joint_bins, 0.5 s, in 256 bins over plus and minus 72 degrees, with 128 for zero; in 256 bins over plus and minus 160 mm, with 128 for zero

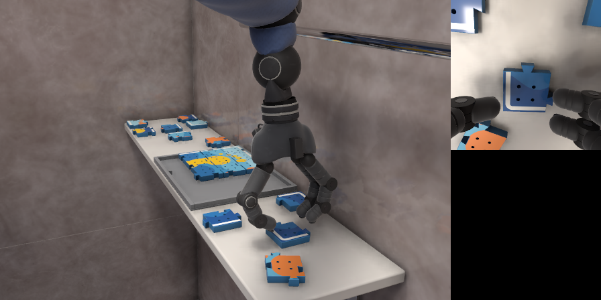R joints 111 55 -122 102 -76 0 133, 755 -482 35, 6 -14 -99, 100 3 5, 52, tips 0 -38 162, 15 37 163, -15 37 163. Torso joints 580. Base. Camera 393 -1073 403, 36 87 -33, 92 -38 0

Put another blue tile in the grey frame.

127 128 128 128 129 127 128 88 128 128 128 128 128 128 128 128 128 128 128 128 128
